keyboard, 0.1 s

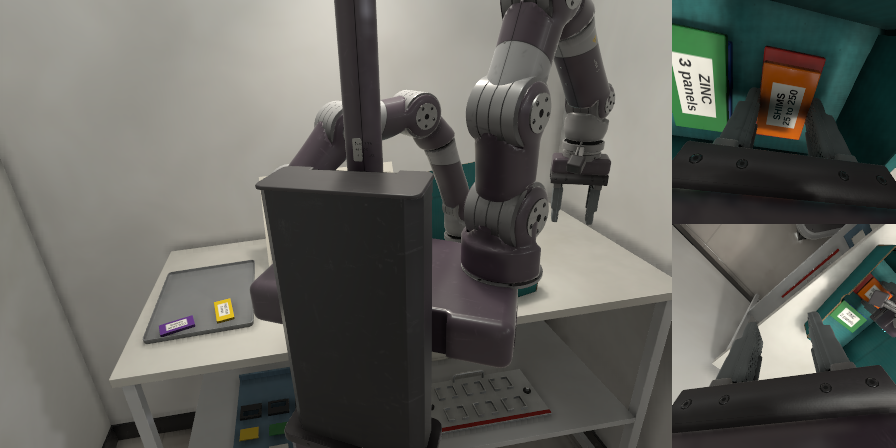R 442 380 799, -1 100 -1, -93 -1 38, 50. L 262 634 965, 0 100 -1, -93 -1 -36, 49. Base. Camera 659, -4 41 91, 100 9 0

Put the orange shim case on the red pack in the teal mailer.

L> z15
